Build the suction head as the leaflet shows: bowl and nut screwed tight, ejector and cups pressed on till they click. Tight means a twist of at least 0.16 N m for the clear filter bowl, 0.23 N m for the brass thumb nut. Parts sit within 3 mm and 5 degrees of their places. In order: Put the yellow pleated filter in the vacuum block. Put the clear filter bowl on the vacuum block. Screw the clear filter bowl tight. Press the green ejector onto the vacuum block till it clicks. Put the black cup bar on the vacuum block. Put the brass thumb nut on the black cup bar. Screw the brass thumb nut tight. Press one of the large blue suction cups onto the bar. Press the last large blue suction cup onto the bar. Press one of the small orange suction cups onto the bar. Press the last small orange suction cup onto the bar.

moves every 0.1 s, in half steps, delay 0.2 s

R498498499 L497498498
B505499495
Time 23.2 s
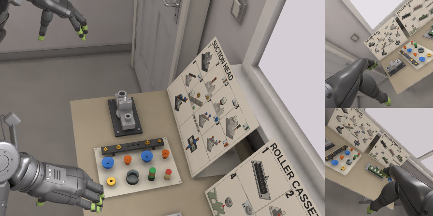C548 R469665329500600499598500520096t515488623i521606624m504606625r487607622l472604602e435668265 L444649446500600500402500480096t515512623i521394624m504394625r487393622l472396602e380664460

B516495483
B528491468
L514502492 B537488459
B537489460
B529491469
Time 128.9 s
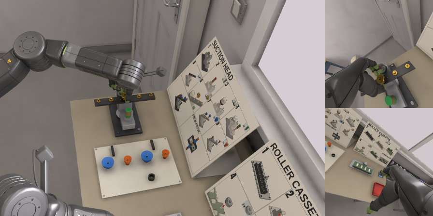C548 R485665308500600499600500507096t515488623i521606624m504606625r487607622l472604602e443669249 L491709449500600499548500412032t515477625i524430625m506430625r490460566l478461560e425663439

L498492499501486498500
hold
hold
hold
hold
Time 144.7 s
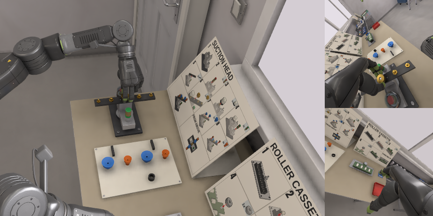C548 R485665308500600499600500507096t515488623i521606624m504606625r487607622l472604602e443669250 L492709450501600499468501595022t516472624i524435625m506436625r490457556l478458551e414680457

L496498495501488503500t500501500i500498500m500498500
L496498495501468503500t500501500i500497500m500497500
L497498498502444501500t501501500i500497500m500497500
L496498500502420501500t501502499i500497500m500497500
L498498499500404500500i500499500
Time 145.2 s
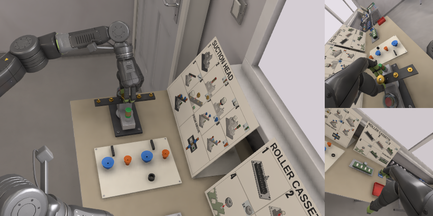C548 R485665308500600499600500507096t515488623i521606624m504606625r487607622l472604602e443669250 L491710449499600501439499579029t516476625i524432625m506432625r490457556l478458551e407681462

L499496497501398498500i500499500m500498500r500502502l500501502e438498527
L498498496501400498500t499500500r500501504l500501503
L498496496498402499500r501503505l501502506
L499498497498402499500m500499500r500501506l500500504e495480497
L499496497500400500500l500500502
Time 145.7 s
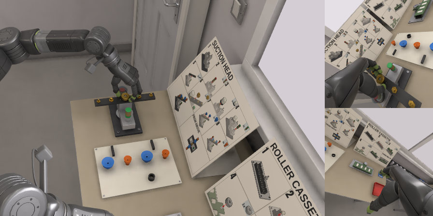C548 R485665308500600499600500507096t515488623i521606624m504606625r487607622l472604602e443669250 L491710449499600500400499499032t515477624i524430625m506430625r490459560l478460555e394681469

L498496496502396501500r500500504l500500502
L497498498502390501500r500500502e555462465
L498498499500388500500r500500502
L498496499500388500500l501500502
L498498499501386503500r500500501e582470434
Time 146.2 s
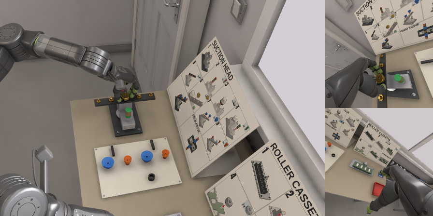C548 R485665308500600499600500507096t515488623i521606624m504606625r487607622l472604602e443669250 L491710449500600499437499422032t515477624i524430625m506429625r490460565l478460558e403672462

L497498498501386503500r500500501e583468423
L498498496501388503500l500501501e575464414
L498496496501392503500e574478411
L497494498501404503500e566480409
L495498497499426502500e551480419
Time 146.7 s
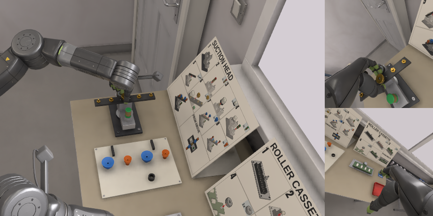C548 R485665308500600499600500507096t515488623i521606624m504606625r487607622l472604602e443669250 L491710448500600499544499410032t515477624i524430625m506429625r490460566l478461560e423664443

L498492496501462498500
hold
hold
hold
hold
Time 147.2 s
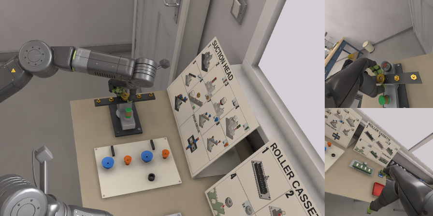C548 R485665308500600499600500507096t515488623i521606624m504606625r487607622l472604602e443669250 L491710448500600500565500424032t515477624i524430625m506429625r490460566l478461560e429661433

L500498500500502500500t500499500m500502500
L500496500500504500500t500496500i500503500m500505500
L498496499500506500500
L497496498500506500500t500496500i500504500m500505500
L497498498500508500500t500496500i500504500m500501500
L498498499500514500500i500499500
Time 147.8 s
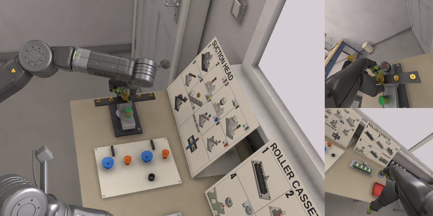C548 R485665308500600499600500507096t515488623i521606624m504606625r487607622l472604602e443669250 L491709448500600500563500422026t515474624i524432625m506433625r490460566l478461560e428661433

L498498499500534500500t500494499i499502500m500504499
L497498498500556500500t501482495i498508498m499510496r500500497l501499498e463478532
L496496500500568500500t502472489i498515495m499516493
L496496500500574500500t502470487i498516494m499516492r500500497l501500497
L497496501500574500500t502469487i498517495m500517493r500500497l501500497e449506556
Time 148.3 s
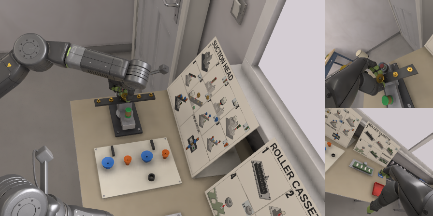C548 R485665308500600499600500507096t515488623i521606624m504606625r487607622l472604602e443669250 L491710448499600500528500404020t516470624i523434625m506436625r490460564l479460558e421657440

L498496499498576499500i498516495r500500497
L497496501498576499500r500500497l500500498e449530561
L498496499501576498500m500516493r500500497l500500498
L498496499501576498500
L499496497498574499500t501469487r500499497l500499498
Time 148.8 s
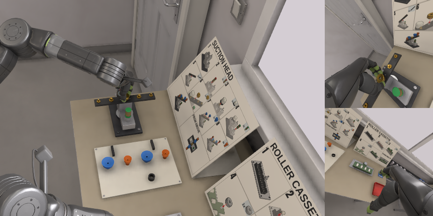C548 R485665308500600499600500507096t515488623i521606624m504606625r487607622l472604602e443669250 L490710449499600500458500409019t516470624i524435625m506436625r490460560l479461555e406662456

L499496497498564499500
L499496497500552500500
L499496497500546500500r500499499l500499498e477514517
L499496497500546500500
L499496497501544498500
